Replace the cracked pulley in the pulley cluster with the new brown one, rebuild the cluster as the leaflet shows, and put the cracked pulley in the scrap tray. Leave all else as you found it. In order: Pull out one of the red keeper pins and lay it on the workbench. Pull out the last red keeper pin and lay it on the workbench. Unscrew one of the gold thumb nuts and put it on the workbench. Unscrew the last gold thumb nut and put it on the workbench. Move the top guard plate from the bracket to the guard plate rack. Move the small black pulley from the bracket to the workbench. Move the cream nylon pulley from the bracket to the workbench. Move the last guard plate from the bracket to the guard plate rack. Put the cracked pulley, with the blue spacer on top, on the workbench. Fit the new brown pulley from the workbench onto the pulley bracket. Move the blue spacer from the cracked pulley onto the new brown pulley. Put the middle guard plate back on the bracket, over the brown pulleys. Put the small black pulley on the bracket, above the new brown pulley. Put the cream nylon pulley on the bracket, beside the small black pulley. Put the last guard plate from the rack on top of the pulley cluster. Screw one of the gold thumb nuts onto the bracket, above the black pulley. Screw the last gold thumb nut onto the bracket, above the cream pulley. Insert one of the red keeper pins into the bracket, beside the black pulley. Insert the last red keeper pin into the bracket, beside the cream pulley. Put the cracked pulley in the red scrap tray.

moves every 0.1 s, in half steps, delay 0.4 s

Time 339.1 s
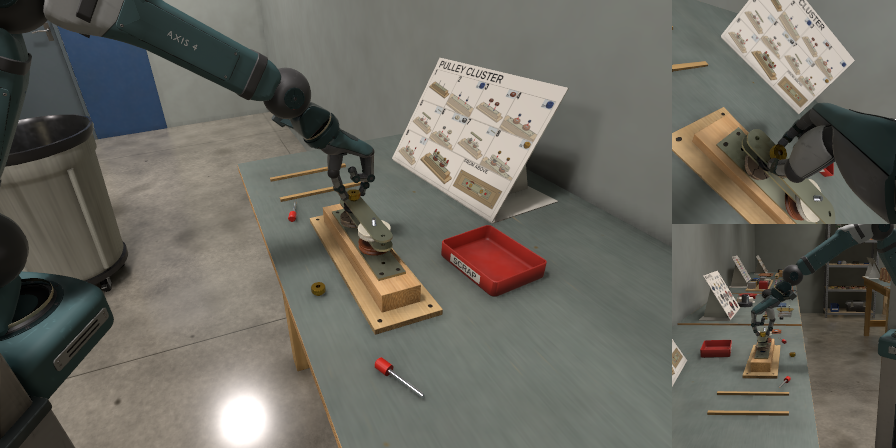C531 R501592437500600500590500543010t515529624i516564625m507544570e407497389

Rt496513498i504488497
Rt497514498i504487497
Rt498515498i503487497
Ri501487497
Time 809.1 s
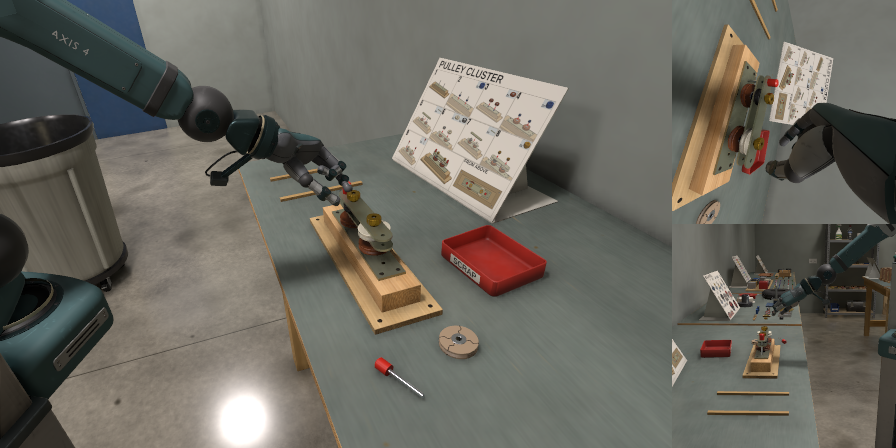C531 R496579408565568466546500589017t515524625i515569625m506543574e382489377

R520516411499520498500
R519518414497518499500
R519518414496518497500
R517524420498516497500
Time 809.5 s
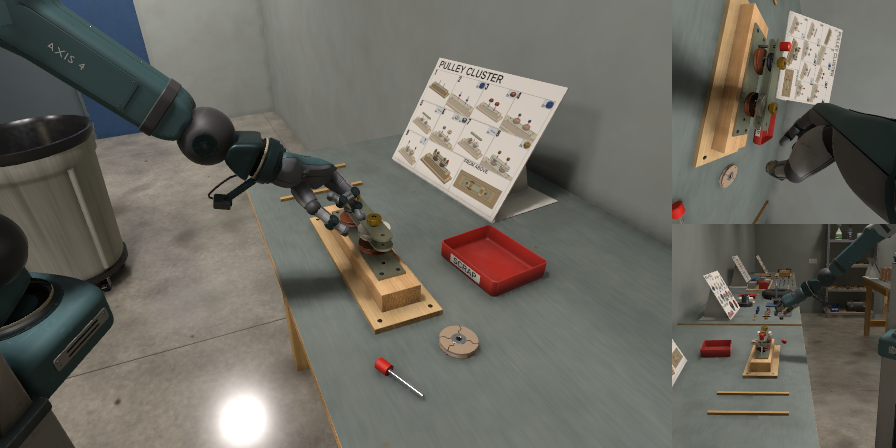C531 R500582391562566457557500582017t515524625i515569625m506543574e385489376

R516536430499514498500
R514550442497512499500
R512560455497508499500
R509564467500506500500
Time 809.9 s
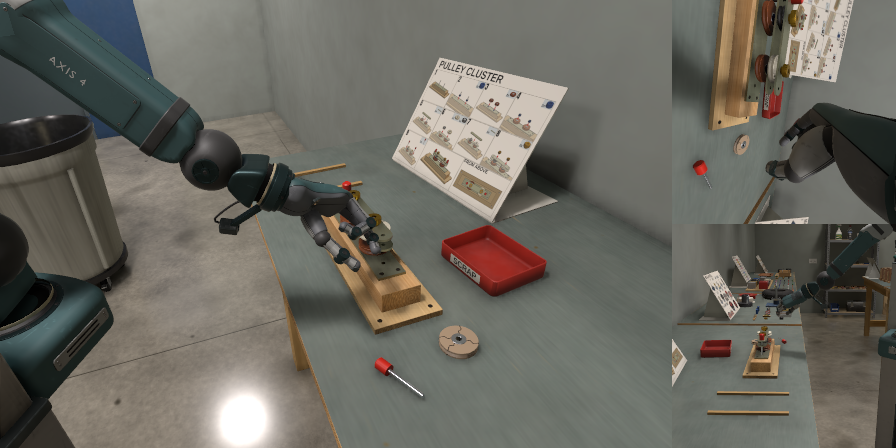C531 R503586373556565449567500574017t515524625i515569625m506543574e390490374

R507562476500506500500
R505560484
R501556490
R502554495
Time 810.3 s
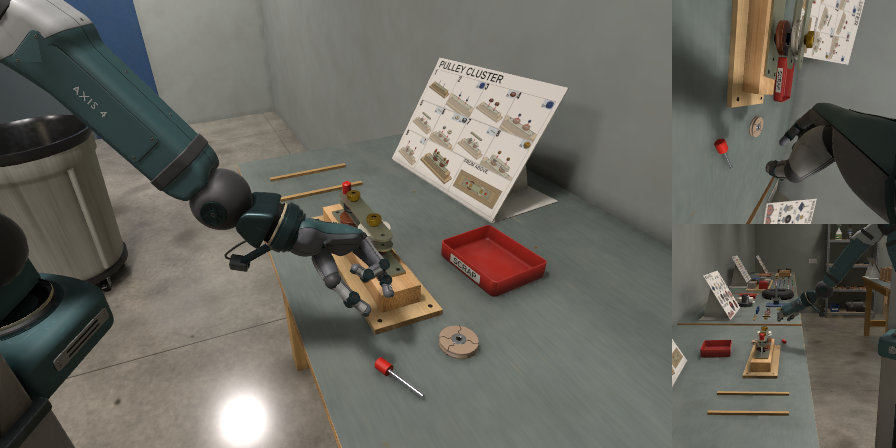C531 R506597363553564445572500569017t515524625i515569625m506543574e399493372

R502550499
R501538502
hold
hold
